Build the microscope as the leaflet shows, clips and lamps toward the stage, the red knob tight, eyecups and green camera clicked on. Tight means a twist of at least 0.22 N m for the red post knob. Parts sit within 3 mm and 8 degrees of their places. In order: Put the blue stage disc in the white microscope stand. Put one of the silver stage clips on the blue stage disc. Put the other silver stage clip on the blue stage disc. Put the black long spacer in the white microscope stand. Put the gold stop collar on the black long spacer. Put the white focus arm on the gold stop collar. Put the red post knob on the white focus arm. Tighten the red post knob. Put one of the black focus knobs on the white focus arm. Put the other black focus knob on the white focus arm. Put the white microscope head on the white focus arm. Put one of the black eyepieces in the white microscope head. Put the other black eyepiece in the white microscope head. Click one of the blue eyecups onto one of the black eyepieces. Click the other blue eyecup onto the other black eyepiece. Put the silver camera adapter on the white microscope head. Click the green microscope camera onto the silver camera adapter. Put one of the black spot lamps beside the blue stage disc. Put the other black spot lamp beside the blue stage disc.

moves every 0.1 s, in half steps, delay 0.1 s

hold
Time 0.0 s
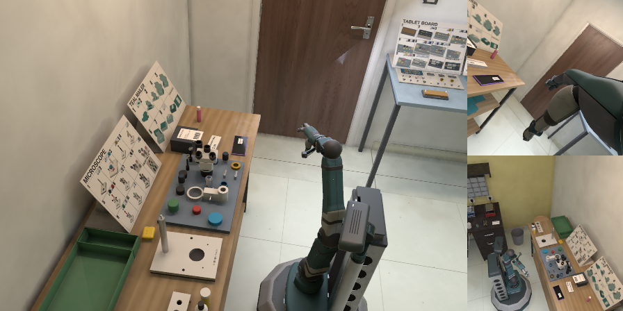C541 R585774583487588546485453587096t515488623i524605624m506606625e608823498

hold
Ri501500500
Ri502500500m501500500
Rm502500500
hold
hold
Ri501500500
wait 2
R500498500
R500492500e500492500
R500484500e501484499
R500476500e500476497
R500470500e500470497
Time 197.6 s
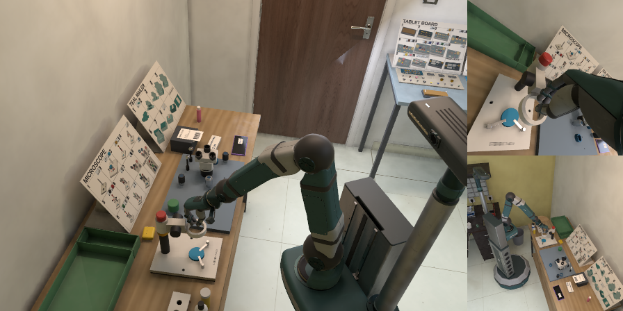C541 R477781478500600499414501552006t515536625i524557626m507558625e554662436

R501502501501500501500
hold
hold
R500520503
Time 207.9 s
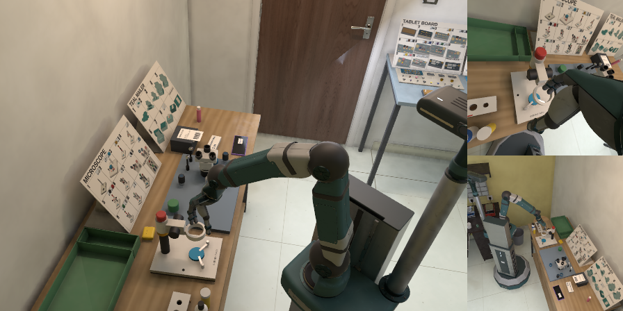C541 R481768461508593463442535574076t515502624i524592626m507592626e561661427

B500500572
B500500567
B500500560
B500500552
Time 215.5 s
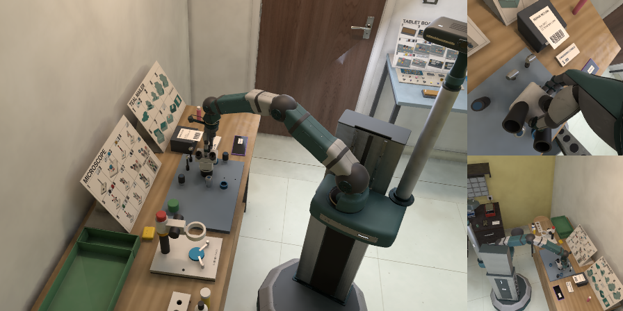C541 R483798589494580440508560579065t515507624i524588626m507587626e552706546

Rt500505500i500496500m500495500
Rt500505500i500496500m500495500
Rt500499500i500495500m500495500
Ri500495500m500494500
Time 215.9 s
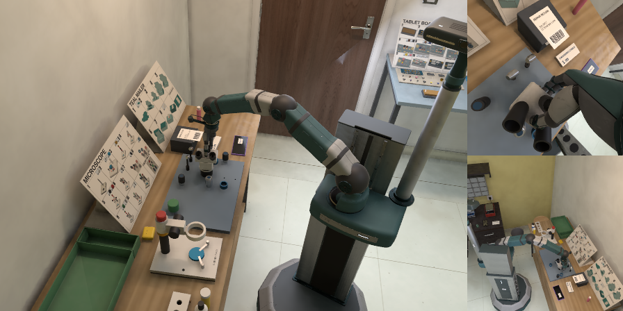C541 R483798589494580440508560579054t515511624i524582626m507580626e552706546

Ri500495500m500494500
Ri500495500m500494500
Ri500495500m500494500
Ri500495500m500499499
Rt500506500i500497500m500497499
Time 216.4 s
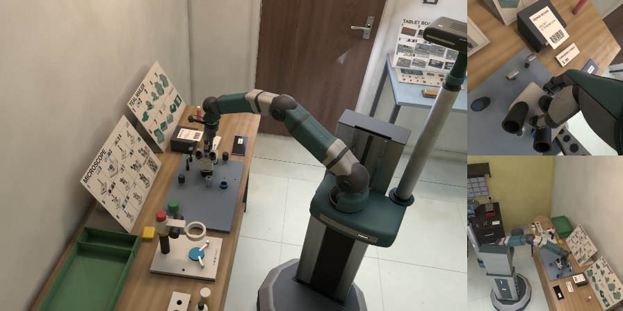C541 R483798589494580440508560579050t515509624i524575626m507574626e552706546

Rt501518498i499493498m499492497
Rt502529495i499487497m499486495
Rt502530494i499486497m499485495
Rt503530493i499484496m500483494
R500498500
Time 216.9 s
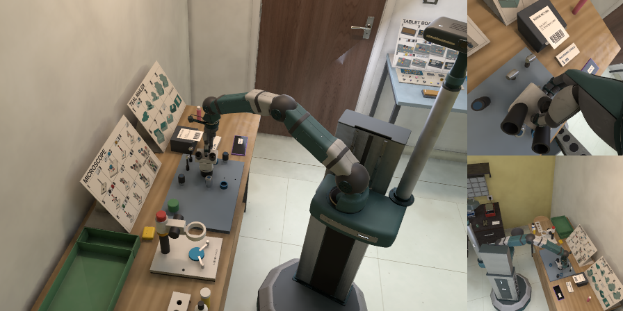C541 R483798589494580440508560579042t515515624i524572625m506572625e552706546

R500482500i498486497
R500468500
R500462503t502526494i498484496m499481494
R503464503
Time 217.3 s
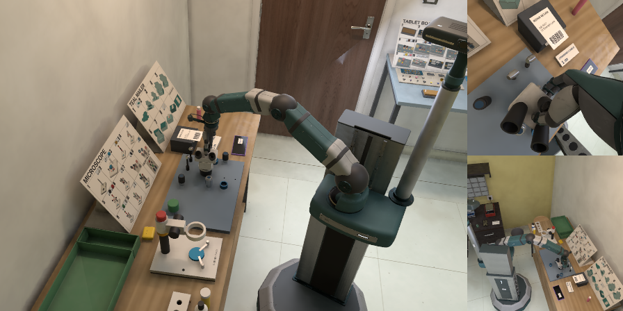C541 R482795589494580440508560579039t515518623i524573626m507573626e552704546

R501478501
hold
hold
hold
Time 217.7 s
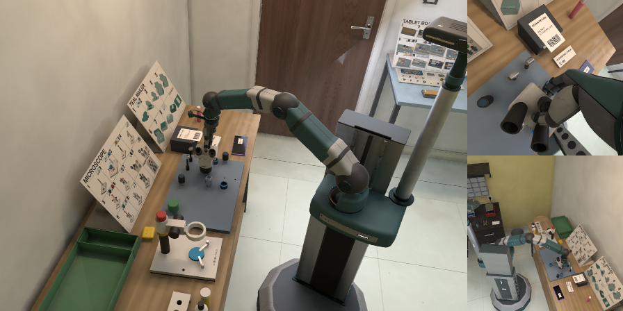C541 R482792589494580440508560579039t515518623i524573626m507572626e553703545

hold
R503492500
hold
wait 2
R499460490500494500500
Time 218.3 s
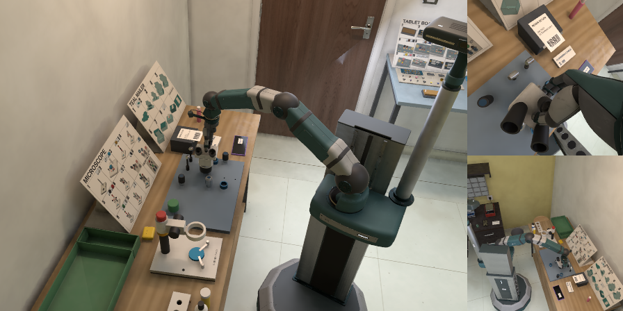C541 R483791589494580440508560579039t515518623i524573626m507572626e553702545

R498426475499488499500
R495412452499480499500
R494420433499470499500
R491430422497464497500
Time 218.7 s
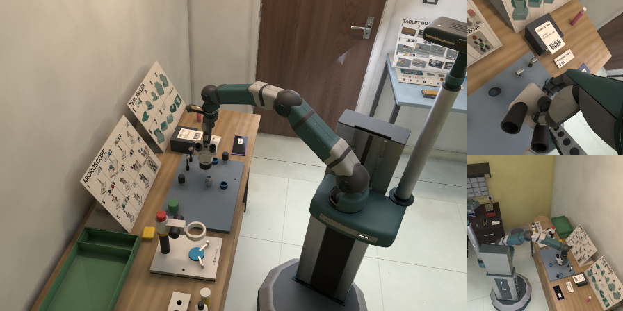C541 R482780583499580440501560580039t515519623i524573626m507573626e555696541

R491436416497462497500t502524495m498480492
R490442412497460497500
R490444409497460497500
R490446409497462497500
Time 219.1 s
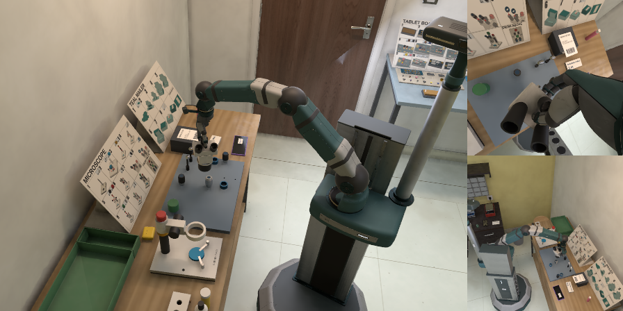C541 R481766565518579441480561576039t515519623i524573626m506572626e556688531

R490446409497462497500
R490446409497464497500
R489444408497466497500
R489446408497468497500
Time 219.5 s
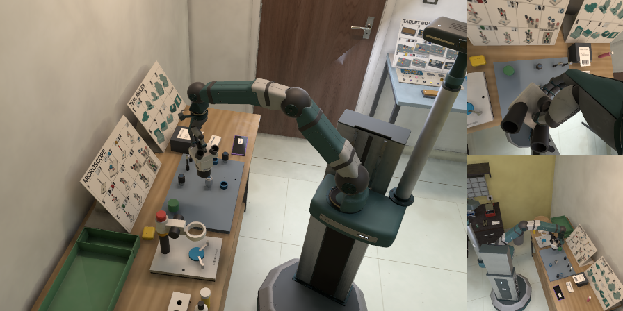C541 R479754542537578449458563565039t515519623i524573626m506572626e557682519

R489452408497468497500
R487458404497466497500
R486462402499466499500
R487470401497464500500
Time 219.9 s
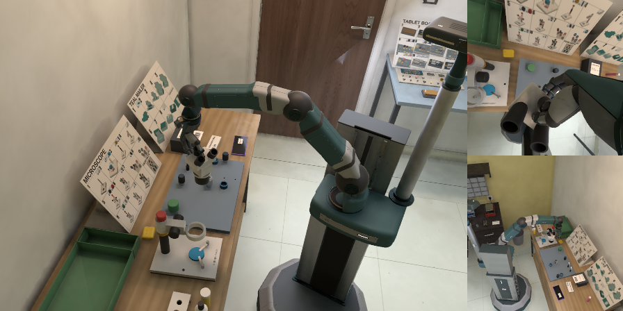C541 R477746524548577458446564554039t515519623i524573626m506572626e556681513

R489474399497462500500
R489482397497462500500
R487488395499462501500
R487498395499460501500
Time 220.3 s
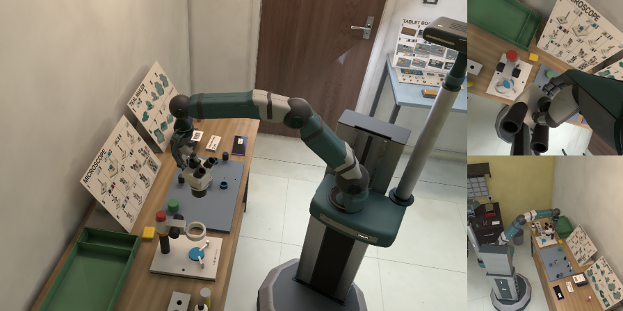C541 R474741502558577472432564536039t515519623i524573626m506572626e554681503

R489510399497460500500
R490532415499468499500
R491548436499476501500
R496554467499486501500
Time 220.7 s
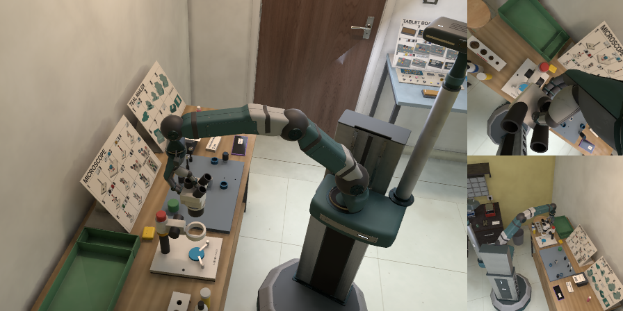C541 R472744481563577489425564515039t515519623i524573626m506572626e551685494

R500550492
R501536501
R500520500
R500506500
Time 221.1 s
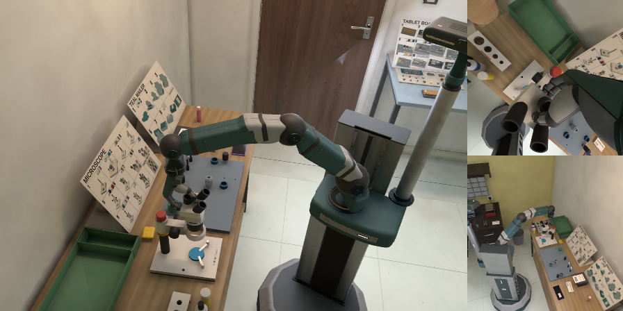C541 R472756476563577493423564510039t515519623i524573626m506572626e549687492

hold
hold
hold
hold
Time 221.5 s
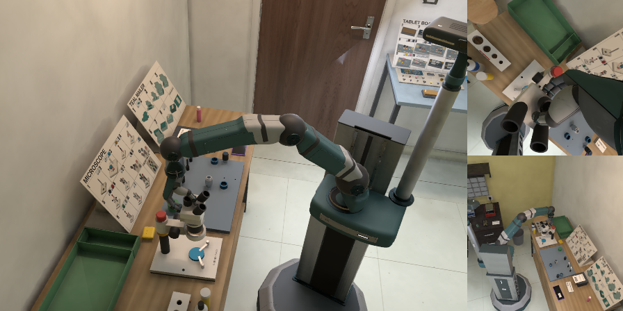C541 R472757476563577493423563510039t515519623i524573626m506572626e549687492

R503502503500498497500
R503510503500496497500
R503514503500496497500
R501510501
R500508500
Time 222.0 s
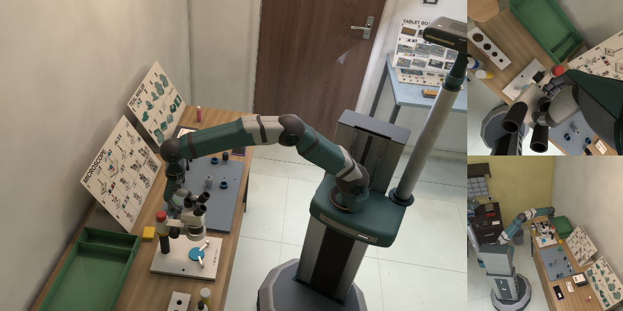C541 R472760477564577494424564508039t515519623i524573626m506572626e549688492

R500506500t501523495i498482495
R501502501
hold
hold
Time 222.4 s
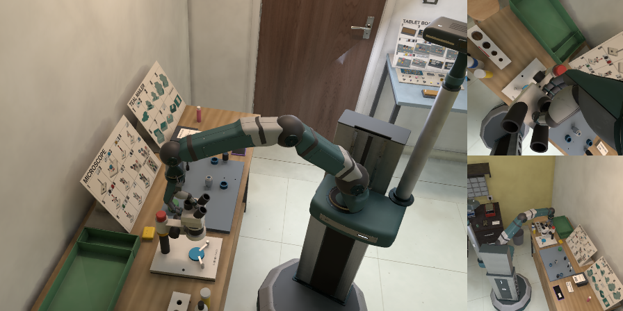C541 R472762477564576495424564508039t515519623i524573625m506572626e548688492

R500494500
hold
R500496500
R500506500
R500516500
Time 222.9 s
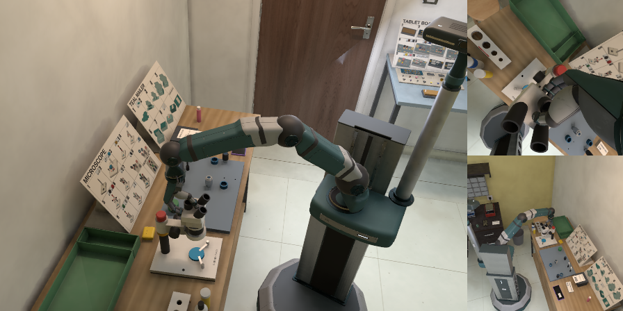C541 R472762477564577495424564508038t515519623i524573625m506572626e548688491

R500512500
hold
hold
Rm500479491
hold
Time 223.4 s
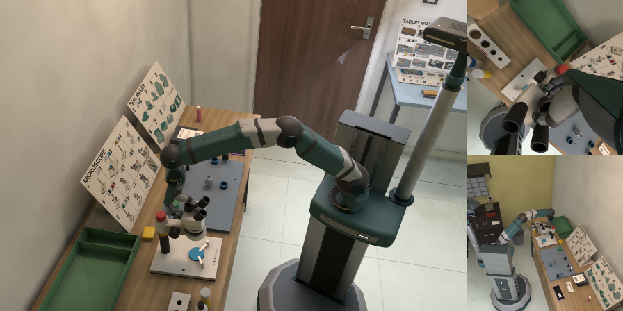C541 R472765477564576495424564508038t515519623i524573625m506572626e547689491

hold
hold
R500500500
R500506500
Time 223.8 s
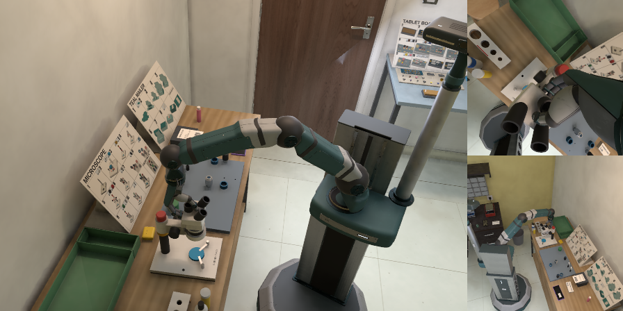C541 R472765477564576495424564508038t515519623i524573625m507572626e547689491

R500508500
R500506500
R500502500
hold
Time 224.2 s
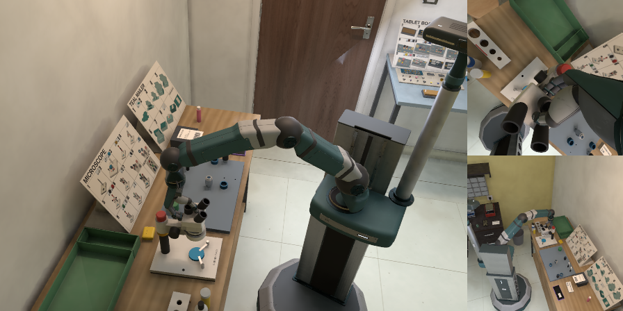C541 R472768476564576495424565508038t515519623i524573625m507572626e547690491

hold
hold
R501500501
R501506501
R501504501
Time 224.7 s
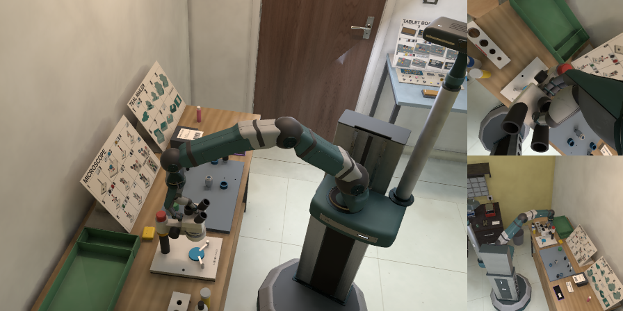C541 R472769476564576495424564508038t515519623i524573625m507573626e547690491

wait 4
R500496503
hold
hold
R501498501t502517498i498487497m499484494
Rt501506499i499496499m500494498
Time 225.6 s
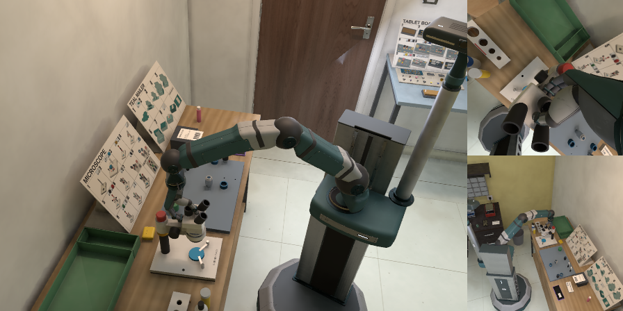C541 R472770477564576495424564508038t514519623i524572625m507573626e547690491

R500496503t500499500i500501500m500501500
R497492503t500497500i500503500m500503500
R483476505t500495500i500504500m500505500
R469460505t500483501i499516500m499517499
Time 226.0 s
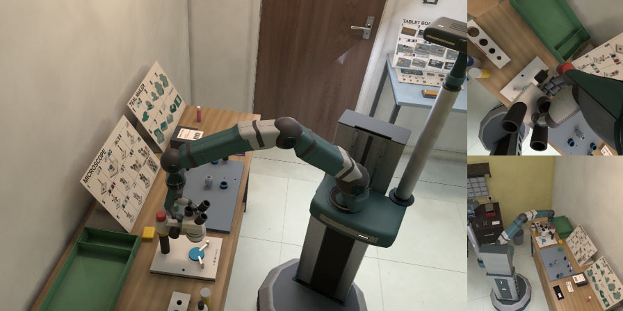C541 R472769477565576495424565508046t515516623i524577626m508577627e547690491

R465458504500502500500t500481500i499516499m499517498
R467464501t501487500i500510499m499510499
R476474501t501499500i500501500m500501500
R487484501t500504500m500498500
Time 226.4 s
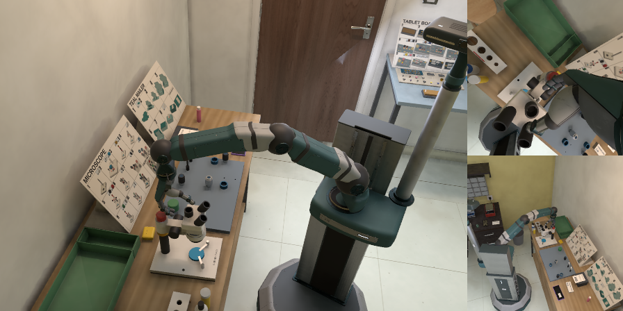C541 R464760478564576494424565509079t515498624i524592625m507592625e542696492

R496492501
Rt500503500
hold
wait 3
R499500499
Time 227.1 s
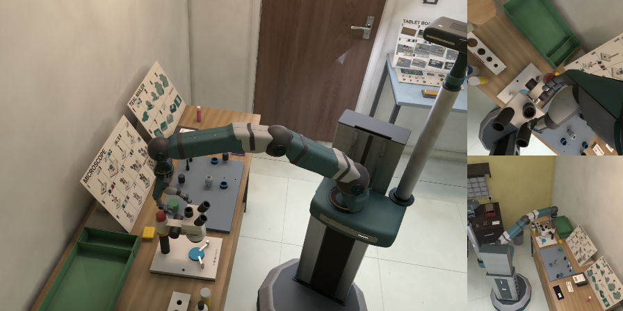C541 R463759478564576494424565509072t515503624i524590626m507590625e540698492

R497500497
hold
hold
hold
R486474514499502504500t500514500i500489499m500488500
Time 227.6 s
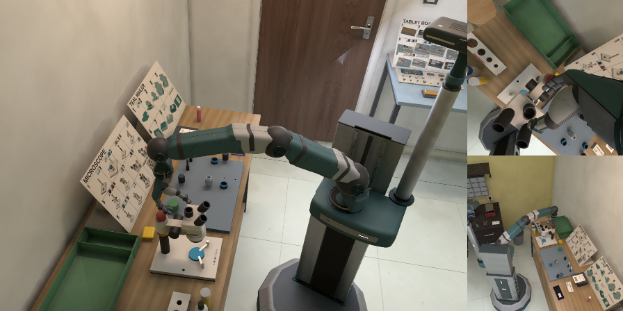C541 R463759477564576494424565509072t515503624i524590626m507590625e540699491

R473448535500504508500
R482442568498504516500i500489500m500489500
R501446596500504523500t500506500i500497501m500497500
R524456614501506527500t500501500i500497500m500498500
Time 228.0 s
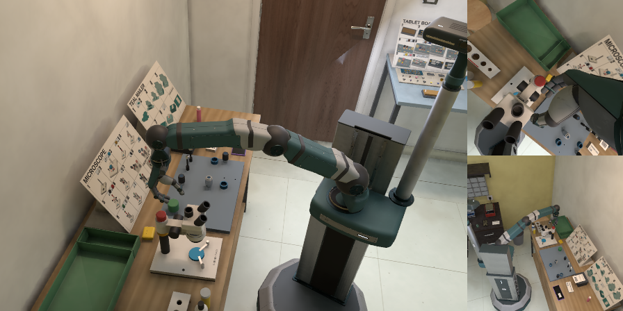C541 R459749488557582492419558510046t515517624i524578625m507578625e544693498

R538472619502506528500t501507499i500495499m500495499
R546490620505506526500t500499500i500499500m499500500
R553502621507506521500m500500501
R558514620508506517500m500501501
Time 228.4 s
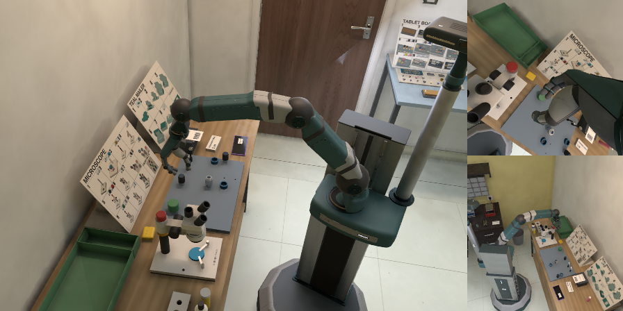C541 R466745514540591492410540516041t515520624i524576625m506576625e562676507

R558526617508506514500
R560534614508508511500
R561540611508508509500
R561546611510506507500
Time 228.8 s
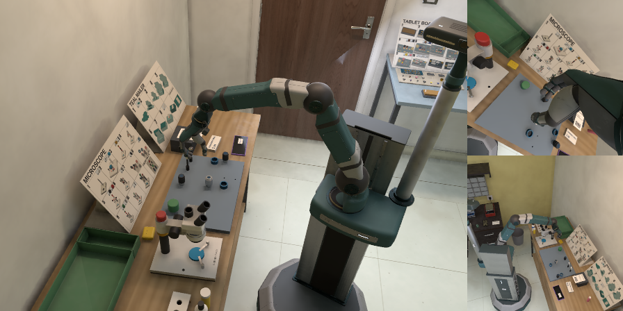C541 R477750536530595495407531522044t515517624i524577626m506576626e571670511

R559550610511508506500
R558552608511508506500
R555556608511508506500
R549558611513508507500
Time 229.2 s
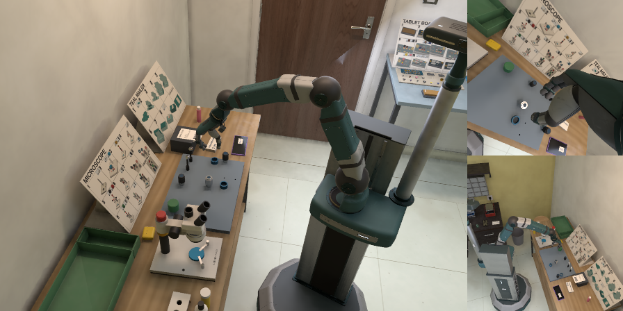C541 R491762562524597501408523531044t515517624i524577626m506576626e577669519

R545558612514508509500
R539560612517508509500
R535566611518506510500
R527574605520506512500
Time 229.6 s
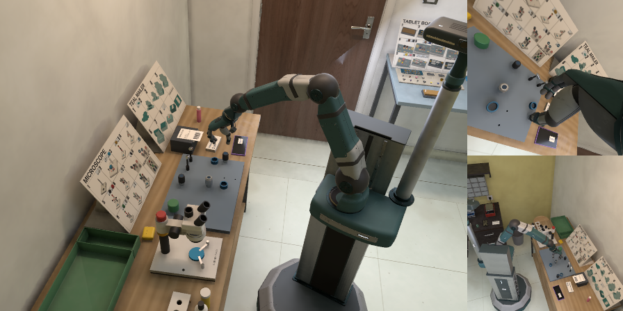C541 R498773583519598509409514538044t515517624i524577626m506576626e577671525

R521580594520506512500
R516586571515504507500
R508584545511502506500
R502574525
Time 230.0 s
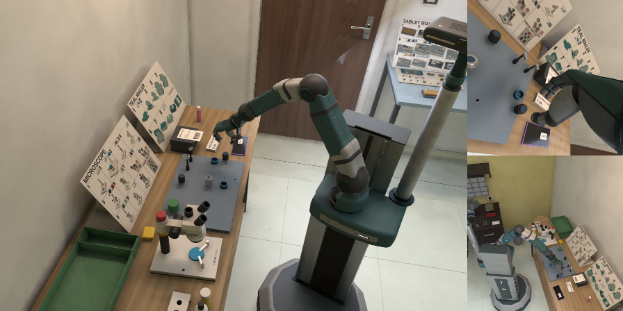C541 R503791602513597520410503543044t515517624i524577626m506576626e572679537

R500560508
R501542501
R500526500
R500512500
